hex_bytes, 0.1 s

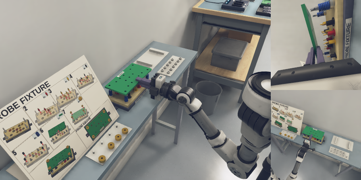R 8 617 859, -86 0 51, 0 100 0, 8. Base. Camera 710, -1 61 79, 100 1 0

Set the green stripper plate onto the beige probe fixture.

7FC8047FC800800800FF2800800800
